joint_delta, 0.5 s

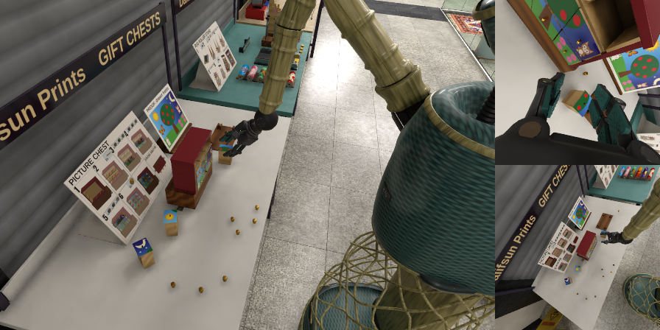R joints 138 16 -10 130 12 34 122, 660 -410 151, 59 -23 -77, 28 -84 47, 55. Torso joints 705. Base. Camera 621 647 987, -3 -75 -66, -100 0 5

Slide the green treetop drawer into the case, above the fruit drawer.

R517495454414602239530505 B500500500
